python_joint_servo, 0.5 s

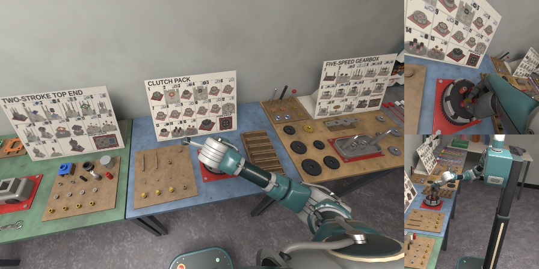R joints 20 34 -47 116 1 -98 82, 467 -143 905, 1 1 -100, 82 -57 0, 1, tips 15 36 124, 16 58 125, 7 45 63, -10 42 56, -22 42 51. Torso joints 814. Base. Head -11 53. Camera 125 -18 1527, 59 -11 -80, -19 -98 0
arm.servo_j([0.351, 0.593, -0.816, 2.031, 0.015, -1.717, 1.427])
arm.gripper.move(0.001)
arm.move_thumb(0.015, 0.036, 0.124)
arm.move_index(0.016, 0.058, 0.125)
arm.move_middle(0.007, 0.045, 0.063)
arm.move_ring(-0.010, 0.042, 0.056)
arm.move_little(-0.022, 0.042, 0.051)
torso.move(0.814)
base.move(0.000, 0.000, 0.000)
head.move(-0.192, 0.924)

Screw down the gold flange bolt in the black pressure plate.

arm.servo_j([0.360, 0.533, -0.810, 2.003, -0.035, -1.821, 1.487])
arm.gripper.move(0.000)
arm.move_thumb(0.018, 0.048, 0.120)
arm.move_index(0.018, 0.047, 0.122)
arm.move_ring(-0.011, 0.043, 0.056)
arm.move_little(-0.021, 0.041, 0.051)
